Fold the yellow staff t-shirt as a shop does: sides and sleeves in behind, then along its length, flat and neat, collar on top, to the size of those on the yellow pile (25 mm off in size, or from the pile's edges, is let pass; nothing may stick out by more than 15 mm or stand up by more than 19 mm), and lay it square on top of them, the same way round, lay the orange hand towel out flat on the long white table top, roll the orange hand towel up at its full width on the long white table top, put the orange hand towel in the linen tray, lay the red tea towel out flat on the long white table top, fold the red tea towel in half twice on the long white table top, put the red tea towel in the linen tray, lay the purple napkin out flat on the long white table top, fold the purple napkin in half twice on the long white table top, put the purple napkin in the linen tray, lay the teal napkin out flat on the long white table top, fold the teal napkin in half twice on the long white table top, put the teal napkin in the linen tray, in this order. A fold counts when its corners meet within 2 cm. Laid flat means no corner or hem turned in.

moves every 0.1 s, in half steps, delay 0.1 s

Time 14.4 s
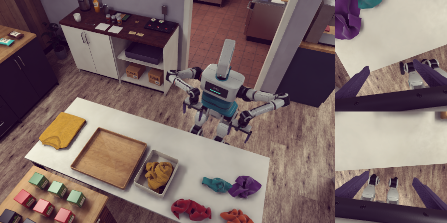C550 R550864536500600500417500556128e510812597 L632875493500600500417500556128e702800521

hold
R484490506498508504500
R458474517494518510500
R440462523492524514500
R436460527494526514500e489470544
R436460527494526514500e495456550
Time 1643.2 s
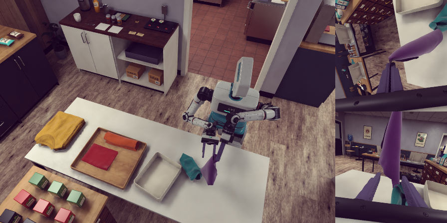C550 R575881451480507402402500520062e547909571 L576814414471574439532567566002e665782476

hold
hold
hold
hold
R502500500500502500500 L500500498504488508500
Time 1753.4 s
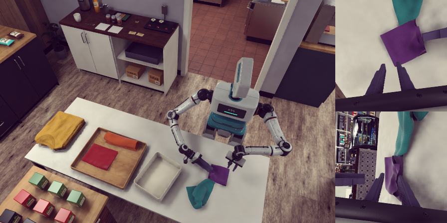C550 R587923448579537451468593519040e513881551 L620906445500600500420500560031e696841448

R508500496
R506500496
R508500496
R510500496
R510498496
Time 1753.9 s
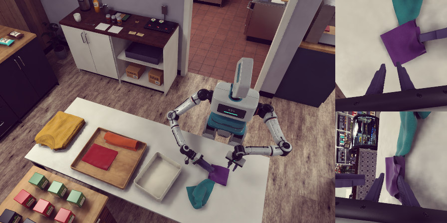C550 R589923447579537451468593519040e513881549 L620906445500600500420500560031e696841448

R508494496
R508490494
R510490494
R510488494
R506488496
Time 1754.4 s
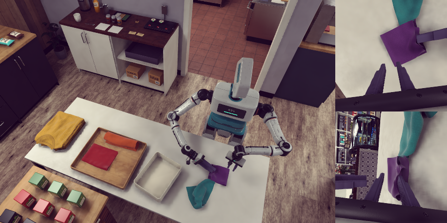C550 R592921446579537451468593519040e513880548 L620906445500600500420500560031e696841448

R504488496
R504488496
R504488496
R504488498
R504488498
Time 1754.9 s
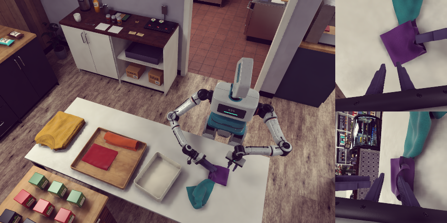C550 R593917444579537451468593519040e512879546 L620906445500600500420500560031e696841448

hold
hold
hold
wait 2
R500506496
R498510492
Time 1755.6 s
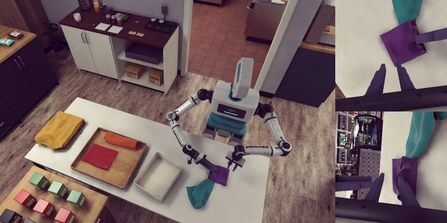C550 R593916444579537451468593519040e513879546 L620906445500600500420500560031e696841448

R498512490
R496512488
R494508488
R494504488
R496502488
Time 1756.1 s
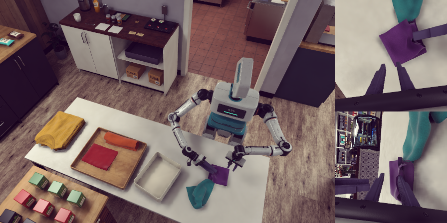C550 R592919441579537451468593519040e515881544 L620906445500600500420500560031e696841448

R494502486
R494502486
R494502486
R494498486
R492496486
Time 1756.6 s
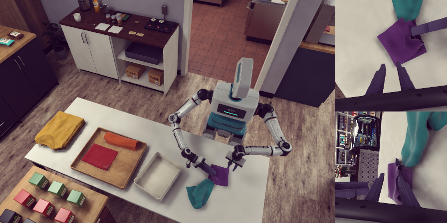C550 R591919437579537451468593519040e516881541 L620906445500600500420500560031e696841448

R492494486
R494496486
R496498490
hold
hold
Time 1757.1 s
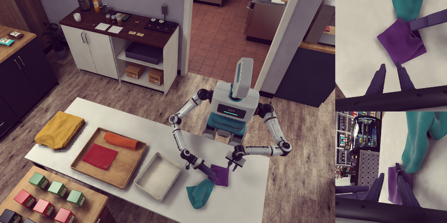C550 R589918434579537451468593519040e517881539 L620906445500600500420500560031e696841448

R500500500
hold
R504494498
R506488498
R506486498
R506486496
R508486496
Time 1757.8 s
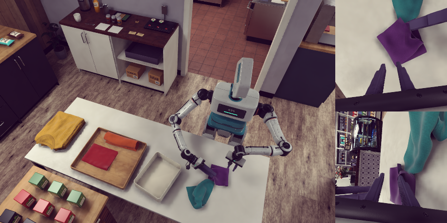C550 R590916434579537451468593519040e517879538 L620906445500600500420500560031e696841448

R508488498
R504492500
hold
hold
hold
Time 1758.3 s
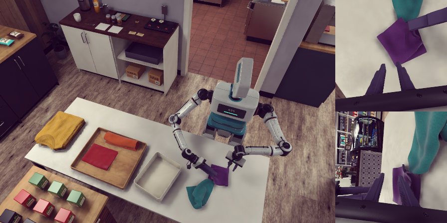C550 R591914433579537451468593519040e516879538 L620906445500600500420500560031e696841448

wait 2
R488504508500490500500
R476506518500480500500e500492492
R470506524500478500500
R470506522500478500500
R482512516500482500500
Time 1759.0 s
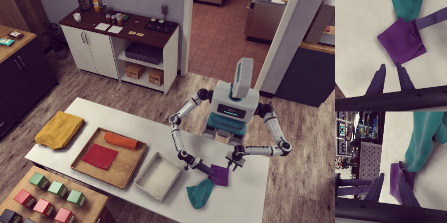C550 R585915438585537464465593514040e517878536 L620906445500600500420500560031e696841448

R494516510500488498500
R500520508500492498500
R500520506500494500500
R500522506500494500500
R500522506500492500500
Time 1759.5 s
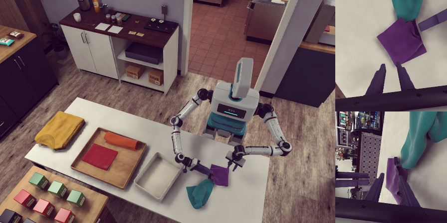C550 R584920440589536471465593511040e520879533 L620906445500600500420500560031e696841448

R506514502
R514504496
R518502494
R518500494
R516500494
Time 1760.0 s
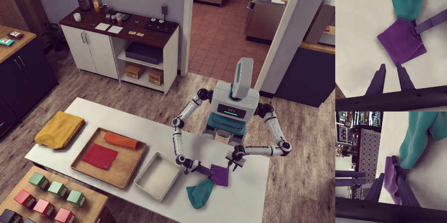C550 R588922440589536473465593510040e522880530 L620906445500600500420500560031e696841448

R514500496
R514500496
R514500496
R512502496
R512502496
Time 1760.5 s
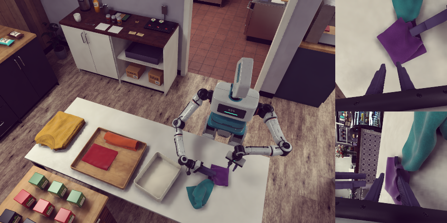C550 R592922438589536473465593510040e524881529 L620906445500600500420500560031e696841448

R508500498
hold
hold
hold
R498504500500500498493
R498506500500500498486
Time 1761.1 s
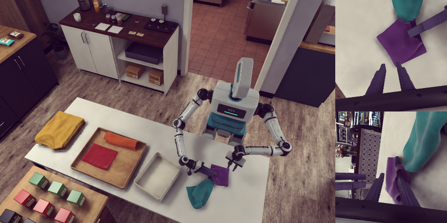C550 R593922438589536473465593510040e525881529 L620906445500600500420500560031e696841448

R498508500500500500500
R498506500500500502480
R498508502
R498506500500500500494
R496506500
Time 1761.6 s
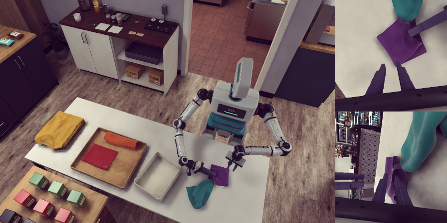C550 R592924438589536473465593510014e525882529 L620906445500600500420500560031e696841448

R498506500500500500495
R498506500
R498506500500500500495
R498506502
R498504502
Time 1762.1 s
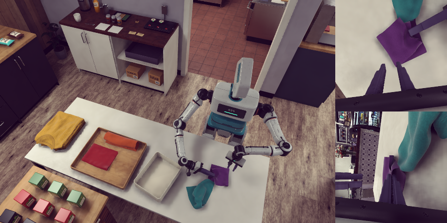C550 R591926438589536473465593510002e526882529 L620906445500600500420500560031e696841448

R498502500
hold
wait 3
R500502500
hold
hold
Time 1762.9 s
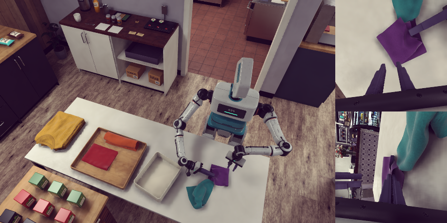C550 R591927439589536473465593510002e526882529 L620906445500600500420500560031e696841448

hold
R500492502500502500500
R502484504
R502480504500504502500
R500480504
